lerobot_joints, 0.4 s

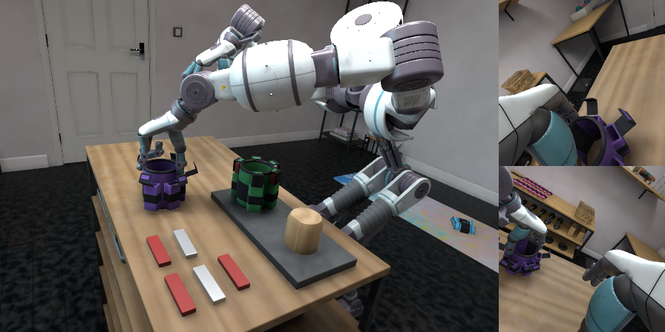R joints 118 21 -52 108 52 -115 64, 732 19 259, 0 0 -100, 100 0 0, 119, tips 21 -13 152, 30 130 154, 6 130 155. L joints -24 139 48 84 114 -36 2, 909 237 103, 0 0 -100, -87 50 0, 61, tips 22 -3 153, 21 -114 157, 9 -55 79. Torso joints 282. Camera 980 1054 463, -34 -86 -39, -94 33 10
{"right_j1.pos": 117.8, "right_j2.pos": 21.2, "right_j3.pos": -52.4, "right_j4.pos": 108.4, "right_j5.pos": 52.0, "right_j6.pos": -115.0, "right_j7.pos": 64.1, "right_grip.pos": 100, "right_thumb_x.pos": 21.3, "right_thumb_y.pos": -13.5, "right_thumb_z.pos": 151.9, "right_index_x.pos": 30.0, "right_index_y.pos": 129.6, "right_index_z.pos": 153.6, "right_middle_x.pos": 5.7, "right_middle_y.pos": 130.2, "right_middle_z.pos": 154.5, "left_j1.pos": -23.6, "left_j2.pos": 138.9, "left_j3.pos": 48.1, "left_j4.pos": 84.4, "left_j5.pos": 114.5, "left_j6.pos": -36.2, "left_j7.pos": 1.8, "left_grip.pos": 51, "left_thumb_x.pos": 21.5, "left_thumb_y.pos": -3.1, "left_thumb_z.pos": 153.4, "left_index_x.pos": 21.1, "left_index_y.pos": -114.0, "left_index_z.pos": 156.8, "left_middle_x.pos": 8.6, "left_middle_y.pos": -55.5, "left_middle_z.pos": 78.6, "t1.pos": 282.1}

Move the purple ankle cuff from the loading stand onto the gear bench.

{"right_j1.pos": 117.8, "right_j2.pos": 21.2, "right_j3.pos": -52.4, "right_j4.pos": 108.4, "right_j5.pos": 52.0, "right_j6.pos": -115.0, "right_j7.pos": 64.1, "right_grip.pos": 100, "right_thumb_x.pos": 21.3, "right_thumb_y.pos": -13.4, "right_thumb_z.pos": 152.0, "right_index_x.pos": 30.0, "right_index_y.pos": 129.5, "right_index_z.pos": 153.6, "right_middle_x.pos": 5.7, "right_middle_y.pos": 130.2, "right_middle_z.pos": 154.5, "left_j1.pos": -23.5, "left_j2.pos": 138.9, "left_j3.pos": 48.1, "left_j4.pos": 84.4, "left_j5.pos": 114.5, "left_j6.pos": -36.3, "left_j7.pos": 1.8, "left_grip.pos": 52, "left_thumb_x.pos": 21.5, "left_thumb_y.pos": -2.0, "left_thumb_z.pos": 153.4, "left_index_x.pos": 21.2, "left_index_y.pos": -115.0, "left_index_z.pos": 156.8, "left_middle_x.pos": 8.6, "left_middle_y.pos": -55.5, "left_middle_z.pos": 78.5, "t1.pos": 282.2}
